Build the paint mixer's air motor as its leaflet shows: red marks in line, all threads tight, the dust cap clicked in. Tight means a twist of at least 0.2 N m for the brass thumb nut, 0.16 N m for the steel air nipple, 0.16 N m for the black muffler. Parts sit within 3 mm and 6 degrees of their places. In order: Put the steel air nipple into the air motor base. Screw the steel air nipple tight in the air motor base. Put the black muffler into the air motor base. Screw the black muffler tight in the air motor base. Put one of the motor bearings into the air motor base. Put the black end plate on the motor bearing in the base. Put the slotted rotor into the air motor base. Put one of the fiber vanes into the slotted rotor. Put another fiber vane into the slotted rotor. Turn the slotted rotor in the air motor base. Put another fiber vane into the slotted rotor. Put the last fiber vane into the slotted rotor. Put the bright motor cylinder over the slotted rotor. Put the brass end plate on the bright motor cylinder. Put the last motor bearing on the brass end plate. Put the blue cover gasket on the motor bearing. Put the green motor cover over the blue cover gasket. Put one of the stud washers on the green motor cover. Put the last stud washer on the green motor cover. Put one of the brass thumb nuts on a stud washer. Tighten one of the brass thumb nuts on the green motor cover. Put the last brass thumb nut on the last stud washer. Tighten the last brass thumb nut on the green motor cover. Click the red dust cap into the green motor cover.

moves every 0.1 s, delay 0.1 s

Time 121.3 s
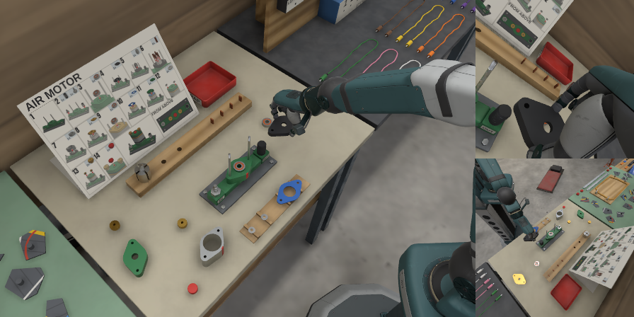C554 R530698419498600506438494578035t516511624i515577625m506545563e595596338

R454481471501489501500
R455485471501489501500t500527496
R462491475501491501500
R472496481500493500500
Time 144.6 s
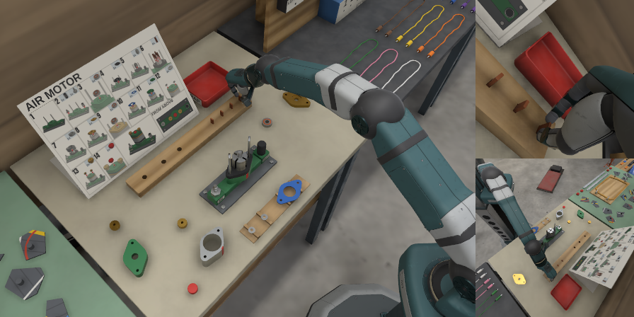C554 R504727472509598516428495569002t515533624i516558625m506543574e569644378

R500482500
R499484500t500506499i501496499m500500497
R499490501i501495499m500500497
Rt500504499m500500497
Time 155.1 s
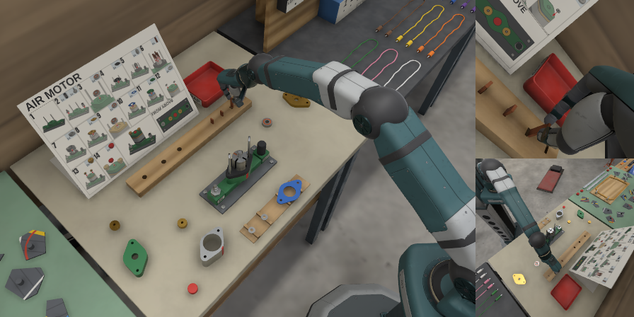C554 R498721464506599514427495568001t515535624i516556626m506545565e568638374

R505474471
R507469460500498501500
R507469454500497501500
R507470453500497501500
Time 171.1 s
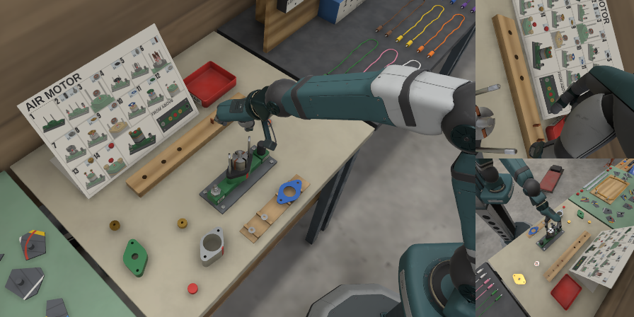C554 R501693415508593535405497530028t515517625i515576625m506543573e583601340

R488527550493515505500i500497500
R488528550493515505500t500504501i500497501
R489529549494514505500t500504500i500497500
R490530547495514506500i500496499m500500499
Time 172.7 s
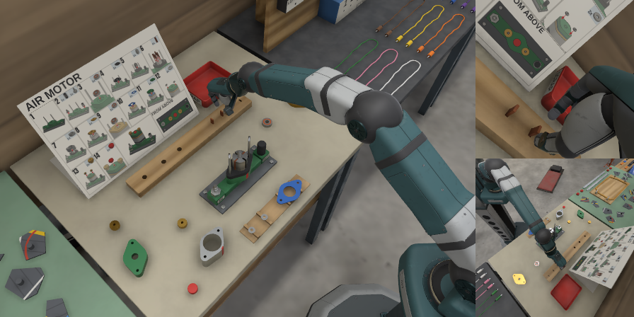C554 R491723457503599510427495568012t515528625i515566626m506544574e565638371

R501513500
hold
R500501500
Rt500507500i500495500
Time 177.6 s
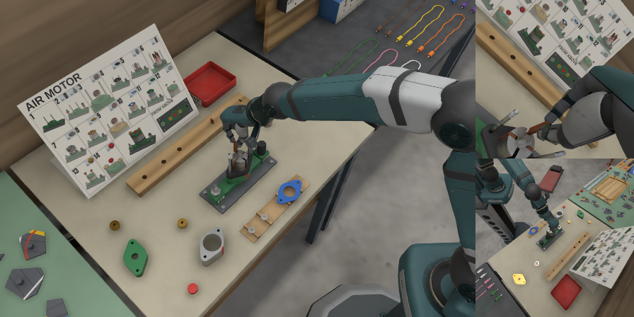C554 R502700407502600499425502566000t516537625i516558626m506545564e581602341

hold
hold
R500500499
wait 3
R500501500
R500501499
R499502499
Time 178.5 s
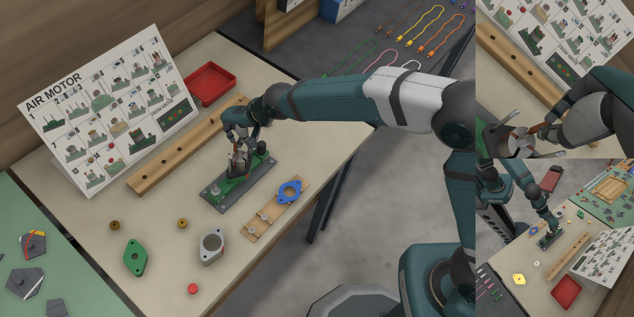C554 R502701407502600499425502566000t516537625i516558626m506545564e582602341

R499502500
R500503500
R500504500
hold
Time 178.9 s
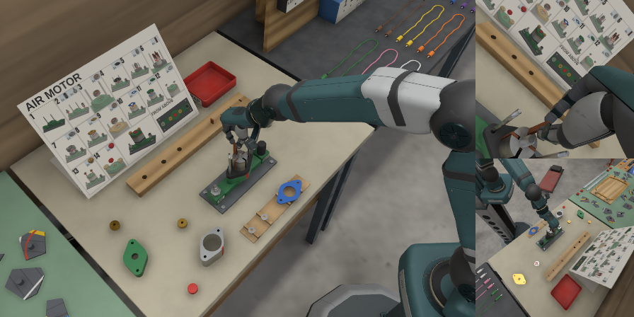C554 R501701406502600499425502566000t516537625i516558626m506545565e581602341

hold
hold
R501501500t501509497
R501503499t501508498i501492498m500500501
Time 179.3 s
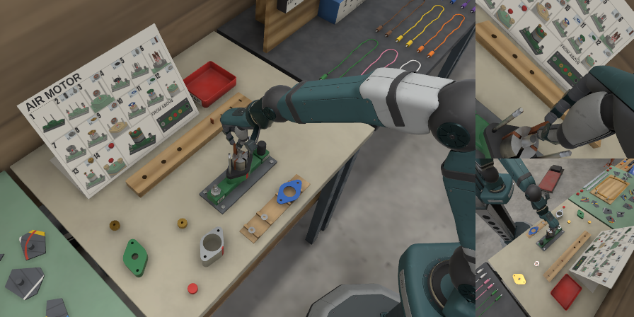C554 R501702406502600499425502566000t516537625i516558626m506545565e581602341

Rt501507498i501493498m500499502
R500503499
Rt500506498i500494498m500499503
Rt500505499i500495499m500500502
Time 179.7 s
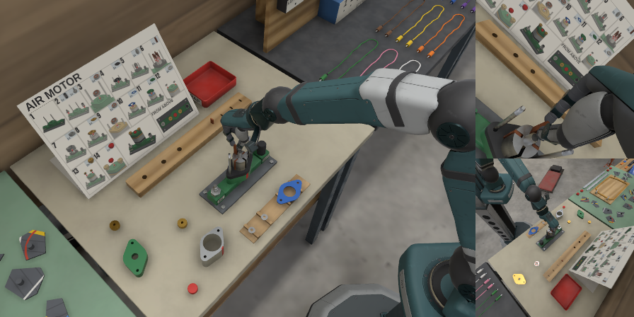C554 R502703406502600499425502566000t516537625i516558626m506544566e581602341

Rt500502500i500498500m500501500
Rt500499500i500501500m500500498
Rt500497500i500503500m500500498
Rt500495499i500505499
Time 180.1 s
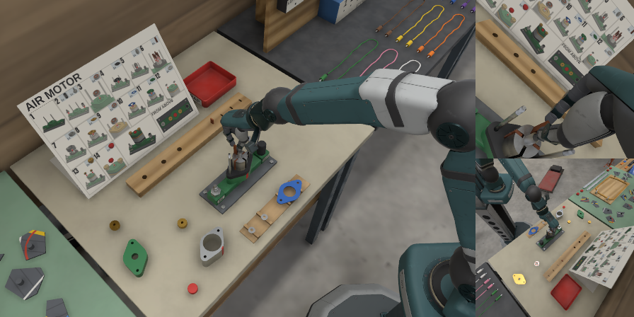C554 R502703406502600499425502566001t515536626i516559627m506544567e581603342

Rt500492499i500507499m500500502
Ri500503499m500501504
Rt500496499i500500499m500500504
Rt500501500m500501504
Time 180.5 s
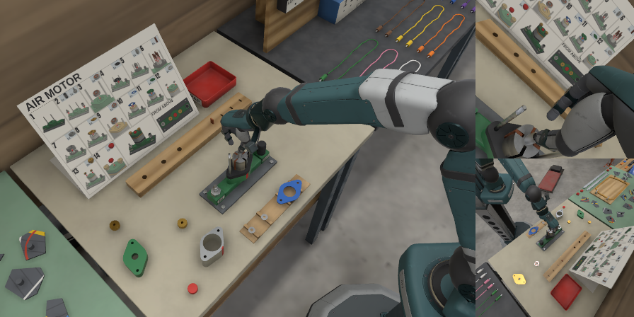C554 R502703406502600498425502566010t515530625i516565626m507544568e581603342

Rm500500502
Rm500500502
Rm500500502
hold
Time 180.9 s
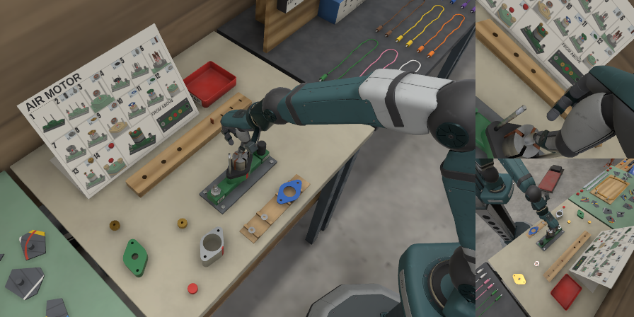C554 R502703406502600499425502566008t515530625i516564625m507544572e581603342

R500499501t500502499i499500500m500499502
R497493508m500499500
R493489517501501500500t500499500m500499501
R485495531
R480506541502501501500t499497500i500501500
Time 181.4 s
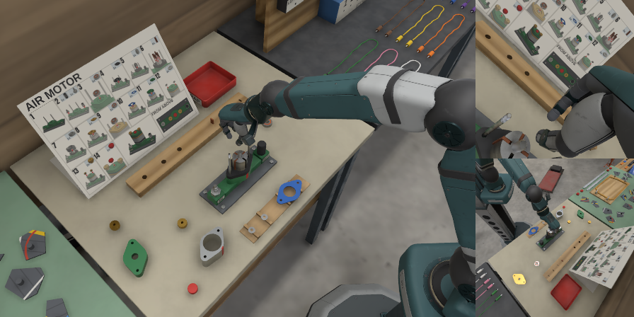C554 R500701411502600499425502566007t516531624i515564625m507543573e580603343

R480516546503502501500t500498500
R483521545503502501500t500498500i500502500
R483523544504501501500
R482525544504501501500t500498500
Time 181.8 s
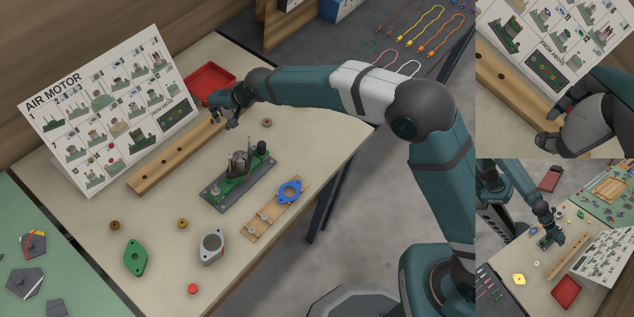C554 R492707429502600502427500568010t515529624i515565625m507543574e572614354

R483523542503501501500t500499500
R485521537503501501500
R489518528
R492516519503500501500i500501500
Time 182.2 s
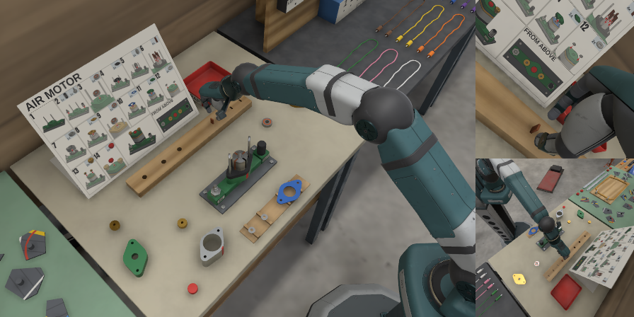C554 R485717446501600505427497569011t515528624i515566625m507543574e563632366

R495515510502500501500
R498515504
R500511501
hold
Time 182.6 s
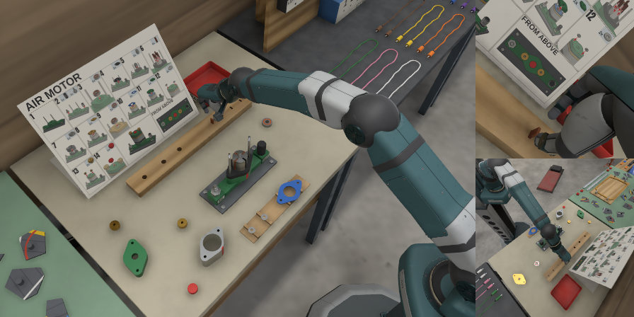C554 R483722449500600507427496569012t515528624i515566625m507543574e562636368

hold
hold
R499509500
R499516500
R500514500
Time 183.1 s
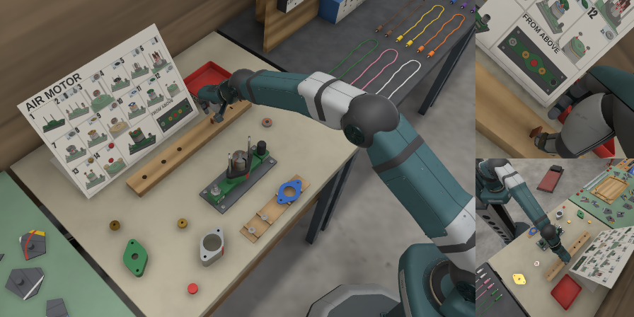C554 R483724449500600507427495569012t515528624i515566625m507543574e562637369

R501506500
hold
hold
hold
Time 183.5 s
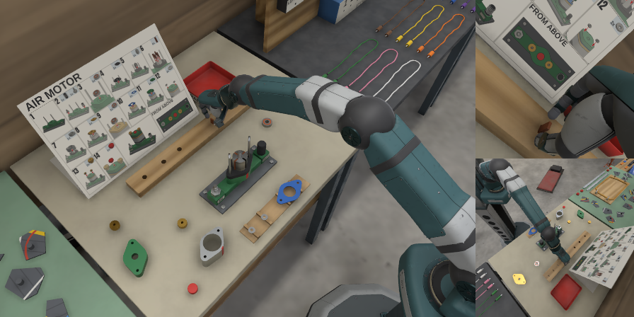C554 R483728449500600507427495569012t515528624i515566625m507543574e561639369

Rt500505500i500497500
hold
Ri500496500
Rt500504500i500496500
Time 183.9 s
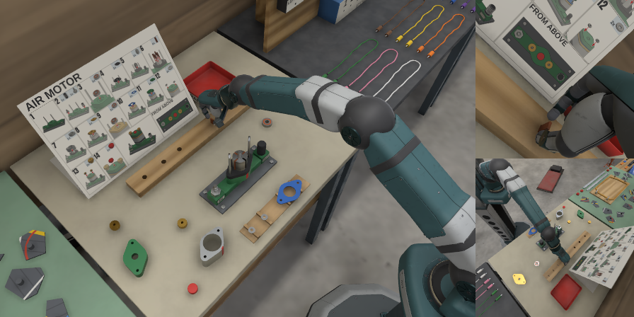C554 R483728449500600507427495569007t515532624i515564625m507543574e561639369

Rt500503500i500496500
Rt500503500i500496500
Rt500504500i501496500
Rt500504500i501496500
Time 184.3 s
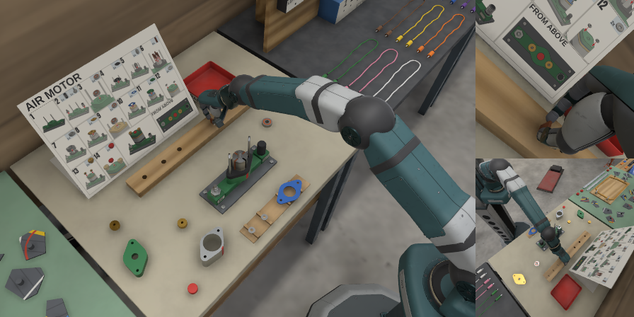C554 R483728449500600507427495569001t515535624i516559625m507543574e561639369

R500496500t500500499i500499500
R501490500t500504498i500496498m500500499
R501484500t500505498i500494498m500500497
R501482500t501506498i501494498
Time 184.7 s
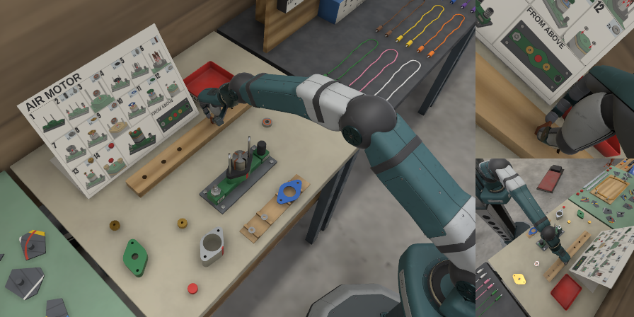C554 R484725449500600507427495569000t515536624i516558625m507543574e561638369

R500487500m500500497
R500494501m500500497
Rm500500497
Rm500500497
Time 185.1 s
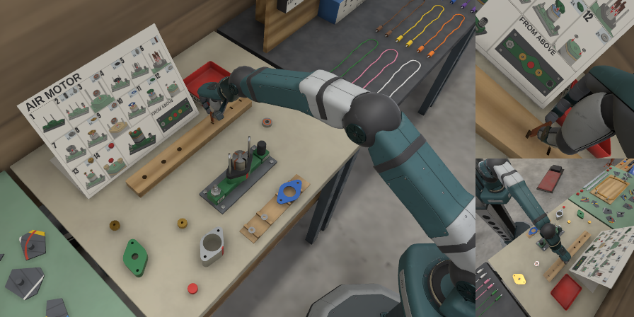C554 R484721449500600507427495569000t516536624i516558625m507544570e562636368

hold
R503495495m500500497
R507486487500500501500
R512477476501500502500
R518472464501500502500t500505499m500501498
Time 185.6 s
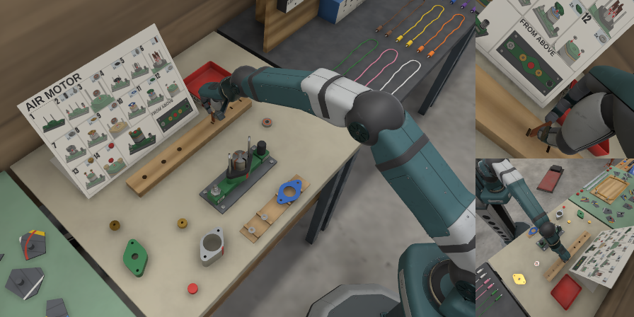C554 R485719447500600507427495569000t516536624i516558625m507544566e564632366

R522471457500500502500
R524471455500500502500
R524471455500499502500
R523471453500499502500
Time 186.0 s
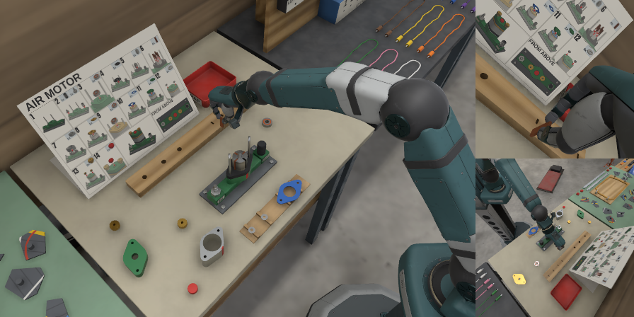C554 R493707431496600509427491568000t515536624i516558625m507545564e572614355

R523471451500499503500
R524473451500499503500
R521480455499498502500
R516491464499499502500
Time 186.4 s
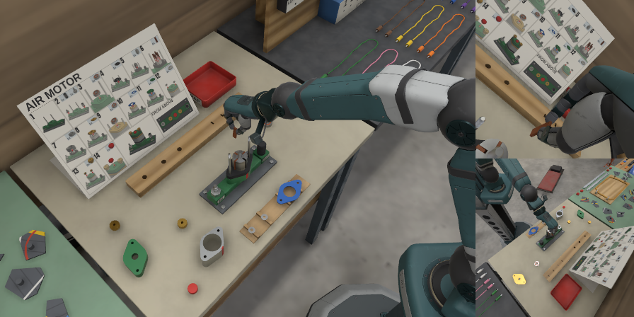C554 R503695412491599510427486567000t515536624i516558625m507545564e585600339

R510499475499499501500
R506502484
R504503491
R502506496
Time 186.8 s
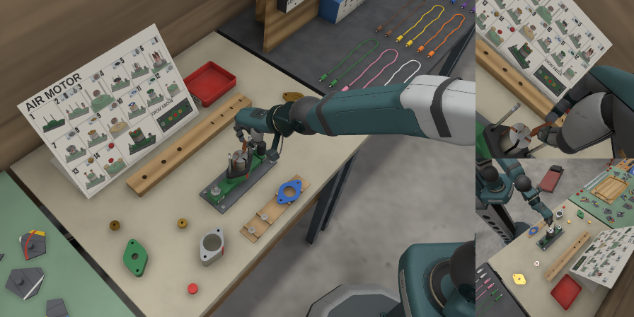C554 R508693400488599509426485566000t515536624i516558625m507545564e592595331

R500509499
R500511500
R501512500
R501512500
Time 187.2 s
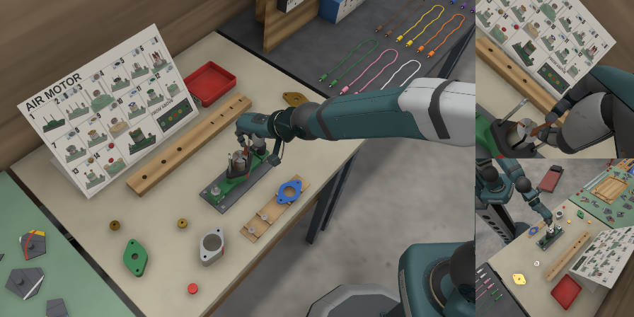C554 R508697399489599509426486566000t515536624i516558625m507545564e591596332

R500509500
hold
hold
hold
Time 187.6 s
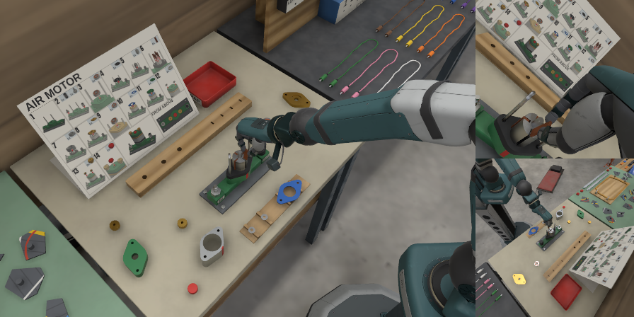C554 R509700399489599509426486566000t515536624i516558625m507545564e590597333

R499501501
R499502501
R499502502
R499502502
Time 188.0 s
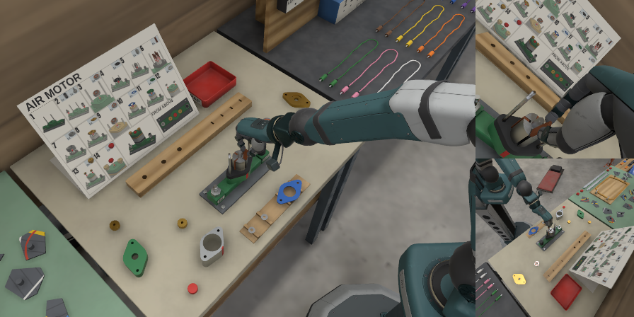C554 R508701399489599509426486566000t515536624i516558625m507545564e589597334

Rt502506499
R499502500
hold
hold
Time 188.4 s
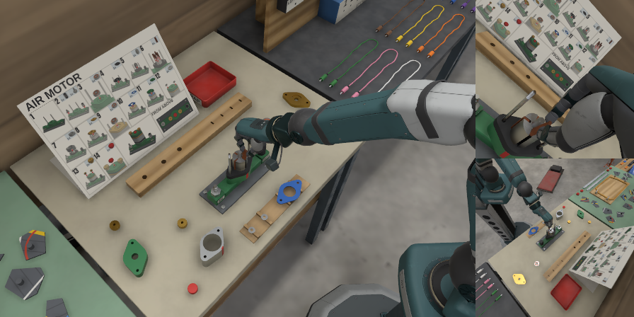C554 R508701400489599509426486566000t516536624i516558625m507545564e589597334

hold
hold
R501500500
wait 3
R501499500t500506498
hold
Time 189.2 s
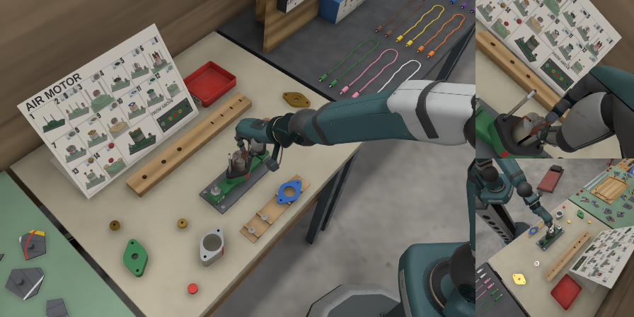C554 R508702400489599509426486566000t517536624i516558625m507545564e589597334

R501499500
hold
hold
R499500499501498499500
R499500499503496498500
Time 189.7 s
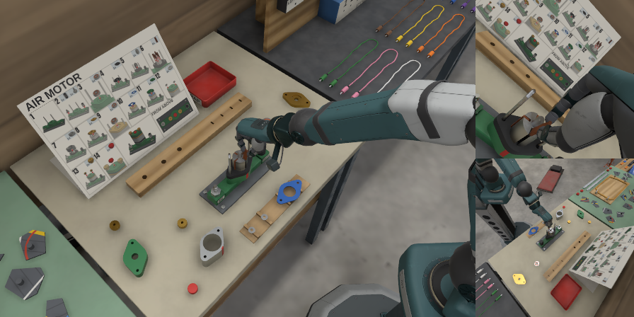C554 R508701400489599509426486566000t516536624i516558625m507545564e589597334

R499501499503496498500
R499501499502497498500
R500502499501498499500
R500502500
